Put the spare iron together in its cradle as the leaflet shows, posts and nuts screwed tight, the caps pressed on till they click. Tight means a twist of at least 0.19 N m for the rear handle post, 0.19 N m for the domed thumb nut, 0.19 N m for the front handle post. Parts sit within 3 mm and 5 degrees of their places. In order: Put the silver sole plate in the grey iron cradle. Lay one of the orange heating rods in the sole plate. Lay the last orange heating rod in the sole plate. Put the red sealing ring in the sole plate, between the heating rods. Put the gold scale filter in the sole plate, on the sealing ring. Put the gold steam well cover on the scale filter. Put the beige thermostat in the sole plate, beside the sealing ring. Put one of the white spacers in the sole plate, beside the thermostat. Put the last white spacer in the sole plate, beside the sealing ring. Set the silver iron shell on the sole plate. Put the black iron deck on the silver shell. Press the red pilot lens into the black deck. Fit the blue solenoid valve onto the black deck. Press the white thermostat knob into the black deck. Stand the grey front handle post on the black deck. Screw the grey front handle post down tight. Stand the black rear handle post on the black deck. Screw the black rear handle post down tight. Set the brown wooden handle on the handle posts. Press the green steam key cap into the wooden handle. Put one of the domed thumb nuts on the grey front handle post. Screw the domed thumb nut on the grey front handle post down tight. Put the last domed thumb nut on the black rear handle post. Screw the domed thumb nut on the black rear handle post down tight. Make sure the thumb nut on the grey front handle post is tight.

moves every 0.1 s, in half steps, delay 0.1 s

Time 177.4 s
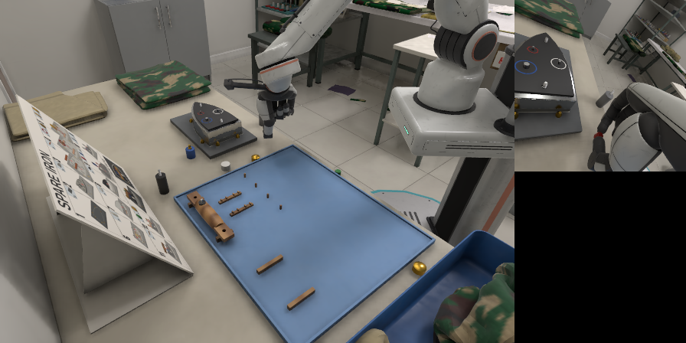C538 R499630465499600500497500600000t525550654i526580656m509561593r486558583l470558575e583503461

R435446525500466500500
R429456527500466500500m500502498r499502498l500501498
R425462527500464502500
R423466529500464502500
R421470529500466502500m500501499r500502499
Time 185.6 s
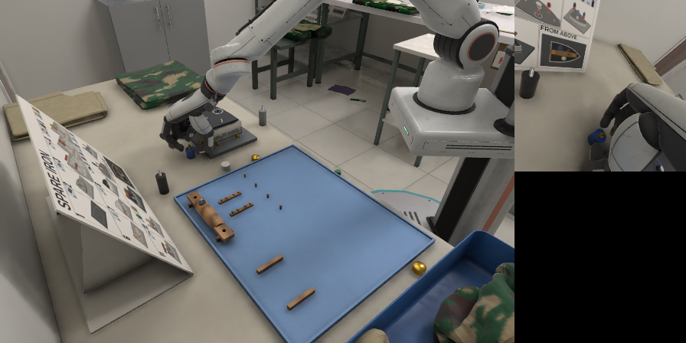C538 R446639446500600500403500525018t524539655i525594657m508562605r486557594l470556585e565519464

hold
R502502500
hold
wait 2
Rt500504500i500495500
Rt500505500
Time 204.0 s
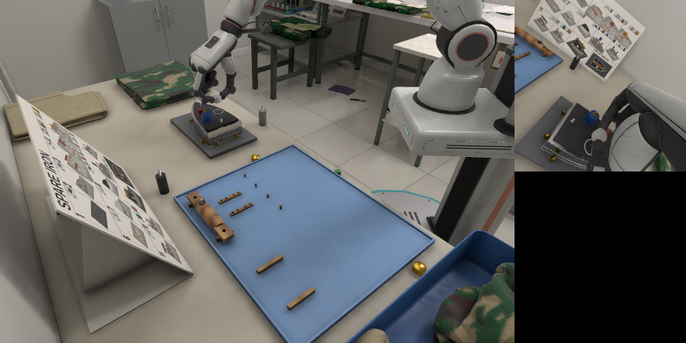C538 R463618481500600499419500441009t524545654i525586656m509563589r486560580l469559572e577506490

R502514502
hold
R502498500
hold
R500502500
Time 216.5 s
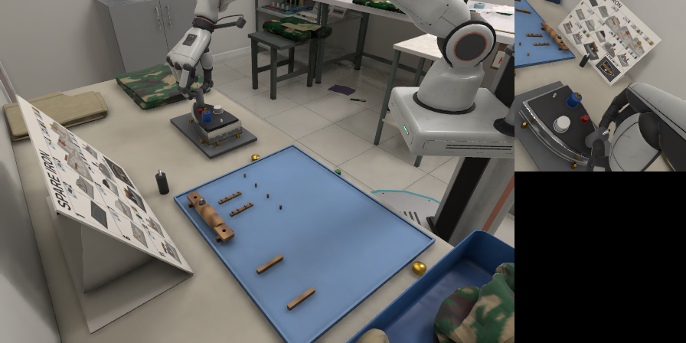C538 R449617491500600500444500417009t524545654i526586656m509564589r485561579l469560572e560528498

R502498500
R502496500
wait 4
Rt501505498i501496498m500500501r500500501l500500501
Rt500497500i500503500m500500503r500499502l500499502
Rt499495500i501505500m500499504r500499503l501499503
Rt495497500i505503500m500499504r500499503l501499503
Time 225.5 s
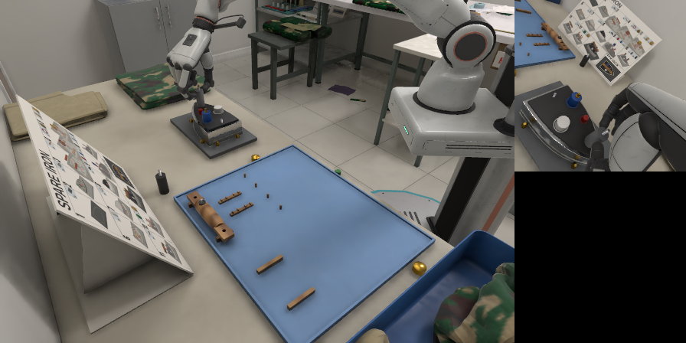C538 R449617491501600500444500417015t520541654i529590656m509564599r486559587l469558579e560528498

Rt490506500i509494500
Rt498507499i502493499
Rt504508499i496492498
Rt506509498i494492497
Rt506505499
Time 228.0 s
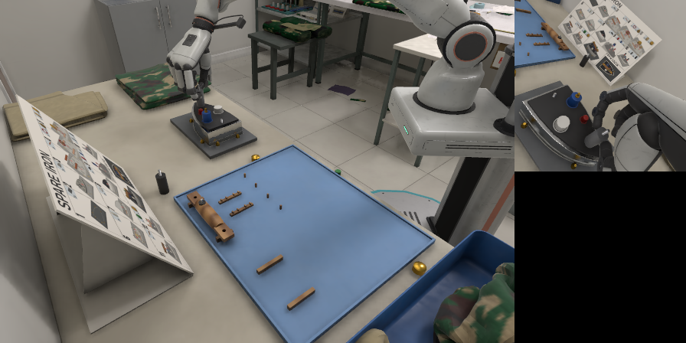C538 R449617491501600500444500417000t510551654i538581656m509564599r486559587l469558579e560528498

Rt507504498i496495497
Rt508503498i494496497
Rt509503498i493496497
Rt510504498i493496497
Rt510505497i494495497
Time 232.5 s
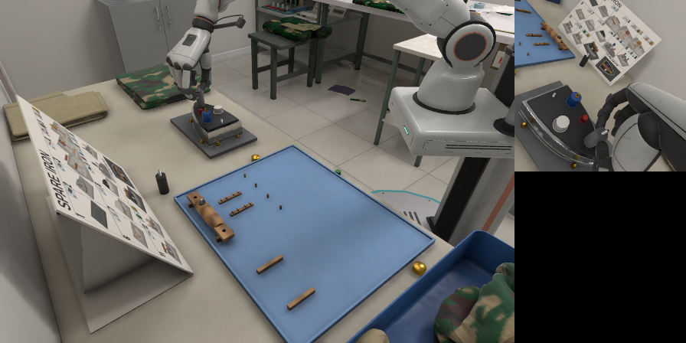C538 R448617491501600500444500417007t518546654i530585656m509564599r486559587l469558579e560528498

Rt508507497
Rt504499500i498501500
Rt503496500i499504500
Rt502495500i500505500
Rt497497500i503503500
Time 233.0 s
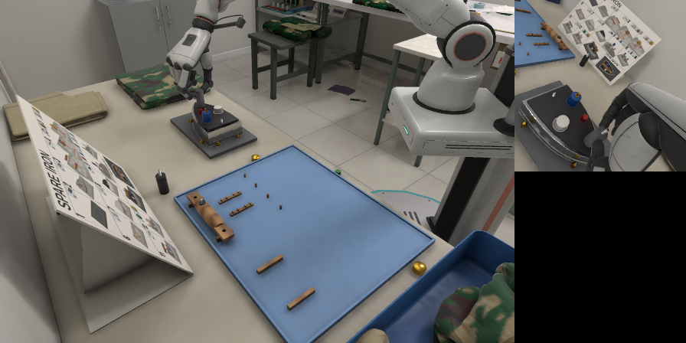C538 R449617491501600500444500417012t525542654i525588656m509564599r486559587l469558579e560528498

R502498500t490500500i509500500
Rt485504500i513496500
Rt486507500i512494500
Rt493507499i506494499
Rt501508498i499493498
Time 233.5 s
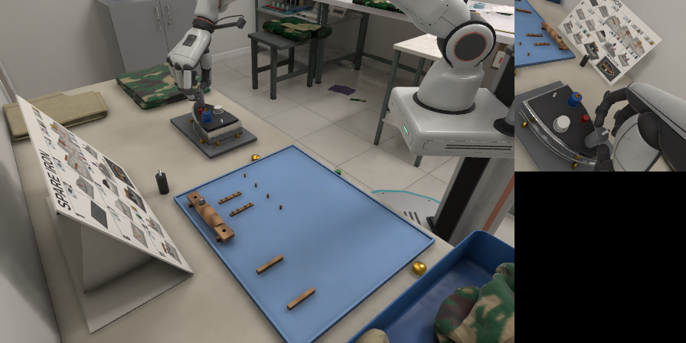C538 R449617491501600500444500417007t509546654i540585656m509564599r486559587l469558579e560528498

Rt506509498i495491497
Rt507506499i495493498
hold
Rt507504499i496495498
Rt508504498i495496497
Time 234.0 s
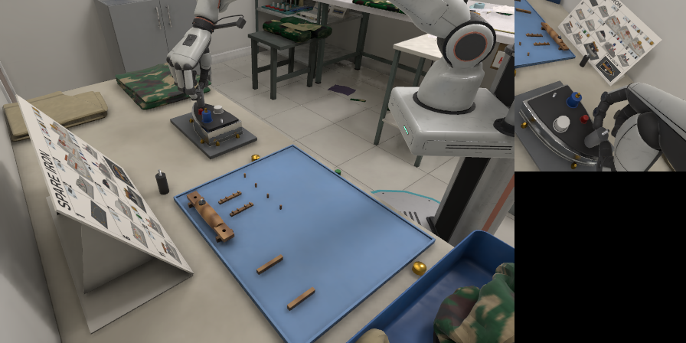C538 R449617491501600500444500417001t511550654i538581656m509564599r486559587l469558579e560528498

Rt509503498i494496497
Rt510504497i494496496
Rt510505497i494495497
Rt510506497i495495497
Rt509506497
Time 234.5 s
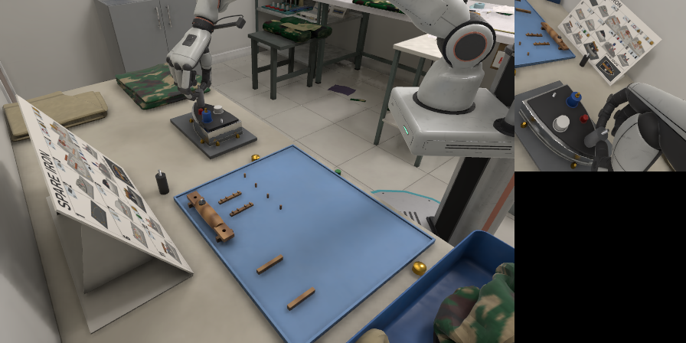C538 R448617491501600500444500417007t520546654i529585656m509564599r486559587l469558579e560528498

Rt505499500i497501500
Rt503497500i498503500
Rt502495500i499505500
Rt499497500i501503500
Rt493499500i507501500
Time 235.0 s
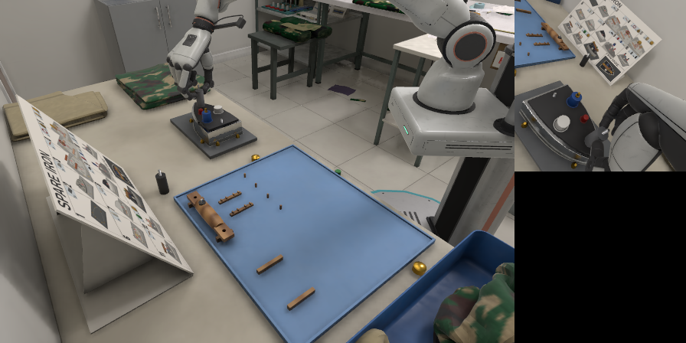C538 R449617491501600500444500417014t526541654i525590656m509564599r486559587l469558579e560528498

Rt487503500i512497500
Rt485506500i513494500
Rt490506500i509494500
Rt498507499i502493499
Rt504508499i496492498
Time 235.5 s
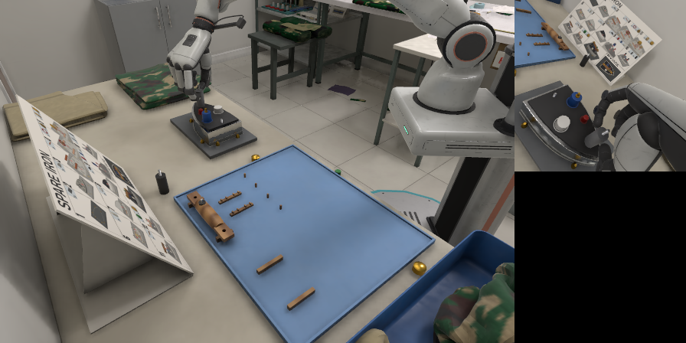C538 R449617491501600500444500417006t508547654i541584656m509564599r486559587l469558579e560528498

Rt506509498i494492497
Rt506505499
Rt506504498i496495497
Rt507504498i495495497
Rt508504498i494496497
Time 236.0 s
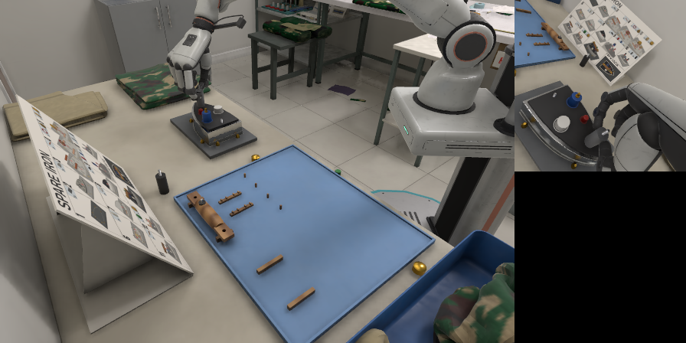C538 R449617491501600500444500417002t512549654i537582656m509564599r486559587l469558579e560528498

Rt510504498i494496497
Rt510505497i494496497
Rt510506497i494495497
Rt509506497
hold
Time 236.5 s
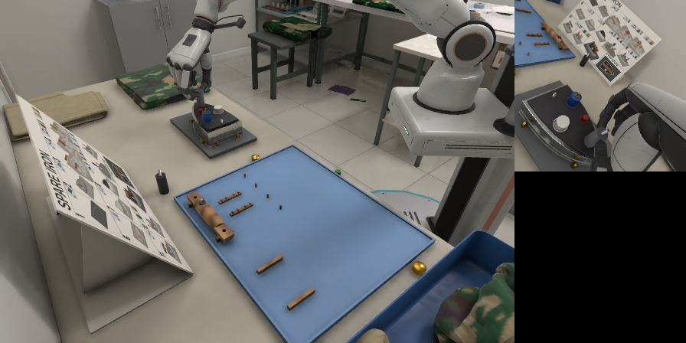C538 R448617491501600500444500417008t521546655i527585656m509564599r486559587l469558579e560528498

Rt504498500i499502500
Rt502495500i499505500
hold
Rt496498499i504502499
Rt489501499i510499499
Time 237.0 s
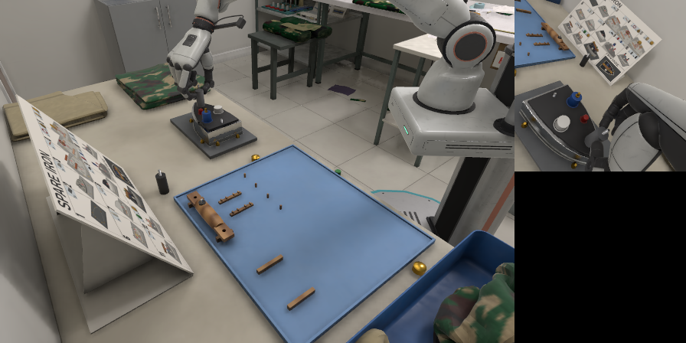C538 R449617491501600500444500417015t525541654i525590656m509564599r486559587l469558579e560528498

Rt485505500i514496500
Rt487506500i512494500
Rt495507500i505493500
Rt502508499i498492498
Rt506509498i494491497
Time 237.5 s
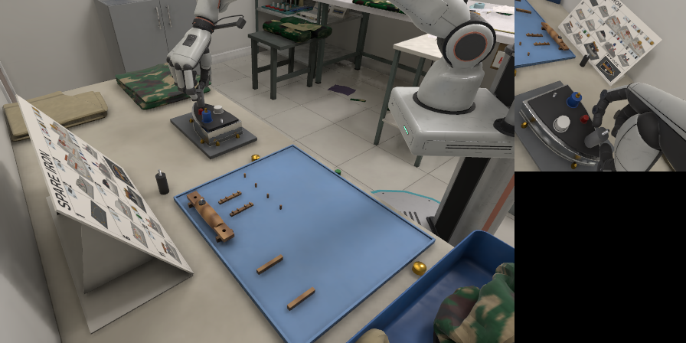C538 R449617491501600500444500417004t509548654i541583656m509564599r486559587l469558579e560528498

Rt506506499
Rt506504499i496495498
Rt507504498i495495497
R502500500t508504498i494496497
Rt509504497i493496497
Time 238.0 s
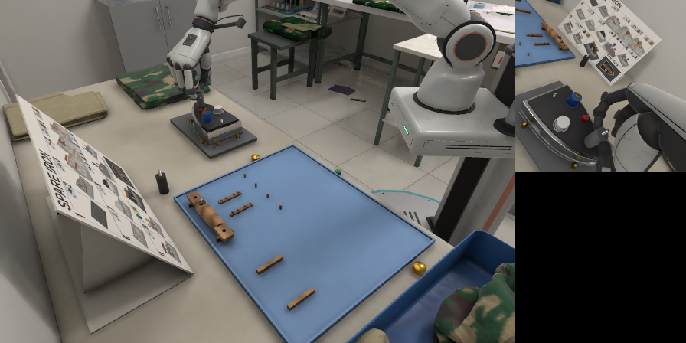C538 R449617491501600500444500417002t513549654i537582656m509564599r486559587l469558579e560528498

Rt510504497i494496497
Rt510505497i494495497
Rt509506497i495495497
Rt508507497
Rt504500500i498501500
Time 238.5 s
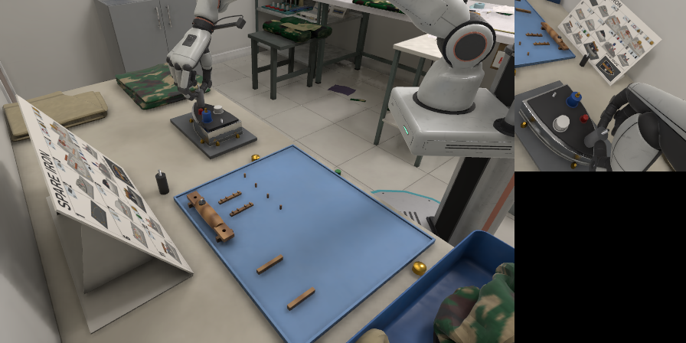C538 R448617491501600500444500417008t522545654i526585656m509564599r486559587l469558579e560528498

Rt503497500i500504500
Rt502495500i499505500
Rt498497500i502503500
Rt491499500i507500500
Rt486503500i513497500
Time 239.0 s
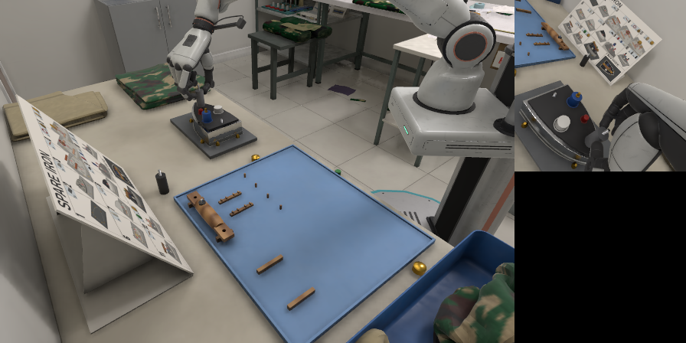C538 R449617491501600500444500417015t524541654i526590656m509564599r486559587l469558579e560528498

Rt485506500i513494500
Rt492507499i508494499
Rt499508499i500493499
Rt505509498i495492498
Rt506508499i495492498
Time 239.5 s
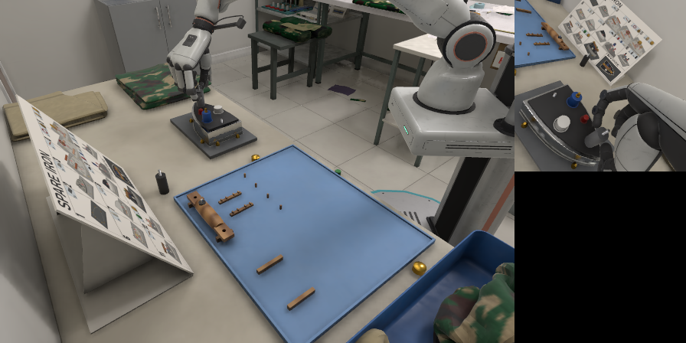C538 R449617491501600500444500417002t509550654i539582655m509564599r486559587l469558579e560528498

Rt506505499i496494498
Rt507504498i496495497
Rt508503498i495496497
Rt509503498i494496497
Rt510504498i494496497
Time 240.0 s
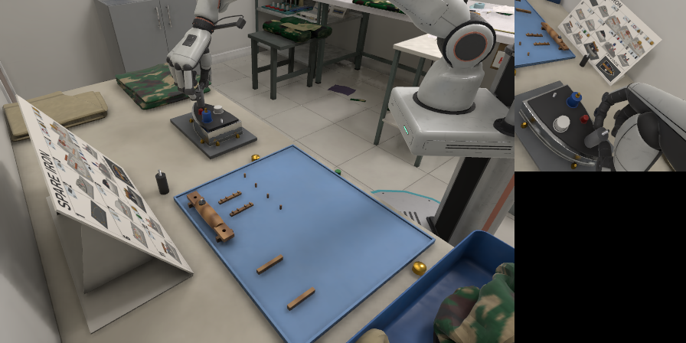C538 R449617491501600500444500417003t513549654i535583656m509564599r486559587l469558579e560528498

Rt510505497i494495497
Rt510506497i495495497
Rt509506497i496494497
hold
Rt504498500i499502500
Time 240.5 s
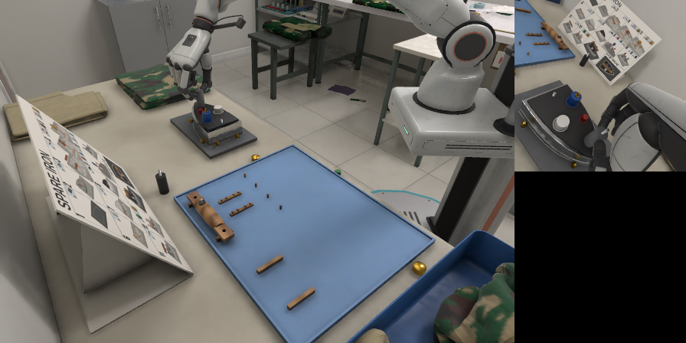C538 R448617491501600500444500417008t523545654i525585656m509564599r486559587l469558579e560528498

Rt502495500i499505500
Rt500495500i500505500
Rt494498500i505502500
Rt488502500i512498500
Rt485506500i514495500
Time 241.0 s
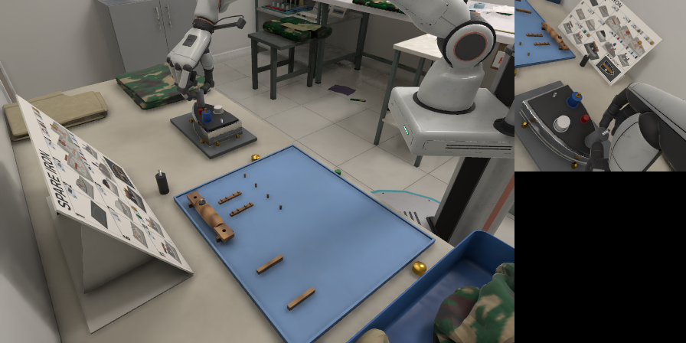C538 R449617491501600500444500417015t521541654i529590656m509564599r486559587l469558579e560528498

Rt489507499i510494499
Rt496507499i503493499
Rt503508499i497492498
Rt506509498i495491497
Rt506505499i495494498
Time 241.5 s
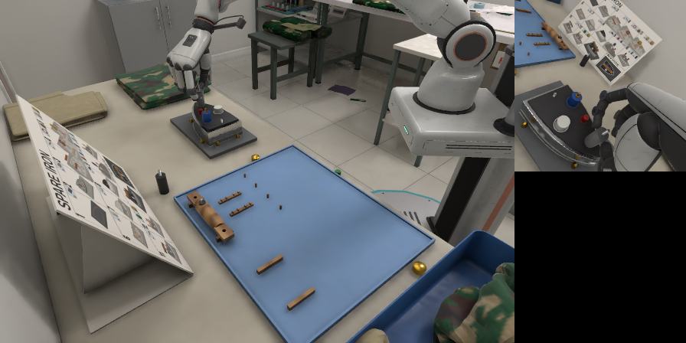C538 R449617491501600500444500417000t510551654i539581655m509564599r486559587l469558579e560528498

Rt507504499
Ri495496497
Rt508504498i494496497
Rt510504497i494496496
Rt511504497i494495497
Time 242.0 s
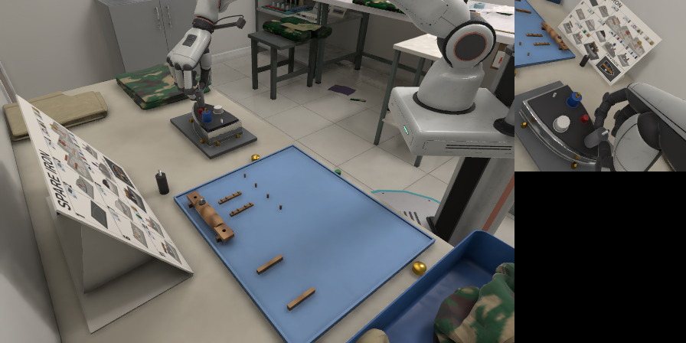C538 R449617491501600500444500417004t514548655i534584656m509564599r486559587l469558579e560528498

Rt510505497i494495497
Rt509506497
Rt508507497i498494497
Rt504499500i498501500
Rt503496500i499504500
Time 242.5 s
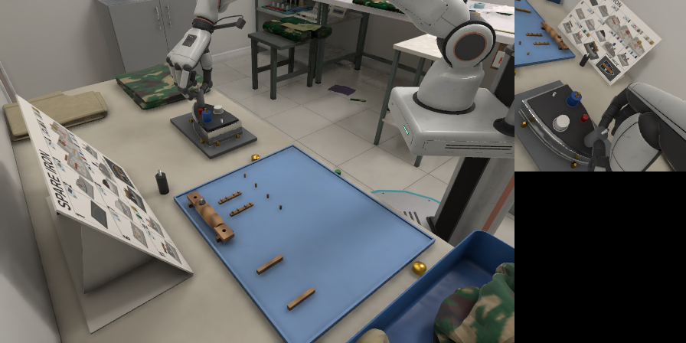C538 R448617491501600500444500417008t524545654i526585656m509564599r486559587l469558579e560528498

Rt501496500i499505500
Rt497497500i503503500
Rt490500500i509500500
Rt485504500i513496500
Rt486506500i512494500
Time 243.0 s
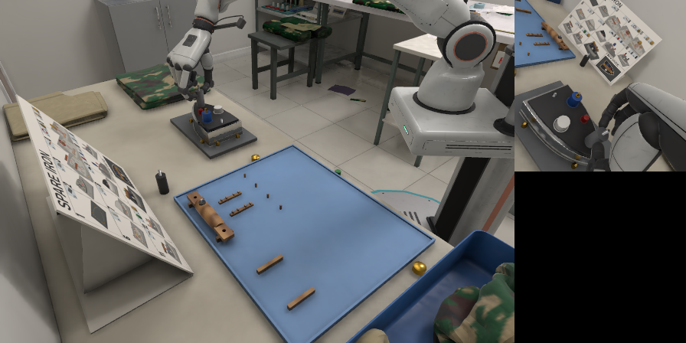C538 R449617491501600500444500417014t518541654i532590656m509564599r486559587l469558579e560528498

Rt493507499i506494499
Rt501508498i500493498
Rt506509498i496491497
Rt507506499i495493498
hold
